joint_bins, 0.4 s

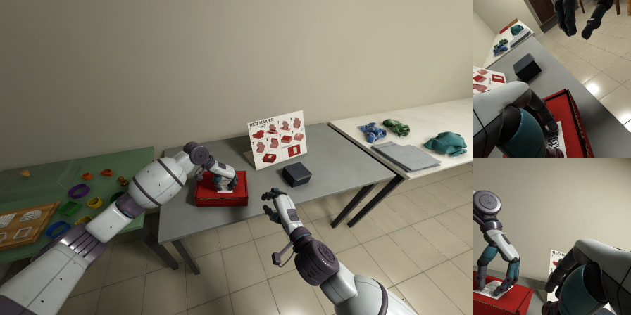R joints -2 41 -25 137 149 37 -105, 501 -122 958, 63 34 -70, 75 -5 66, 16, tips 21 40 153, 30 75 155, 6 76 155. L joints 52 33 -46 100 66 -75 -32, 635 57 884, -1 6 -100, -23 97 6, 29, tips 21 -33 153, 30 -82 154, 6 -83 154. Torso joints 535. Base. Head 0 42. Camera 153 -1 1519, 74 0 -67, 0 -100 0

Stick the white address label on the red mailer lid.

128 128 128 128 128 128 128 35 128 128 128 128 128 128 128 128 128 128 129 129 128 129 128 127 65 128 128 128 128 128 128 128 128 128 128 128 128 128 128 128
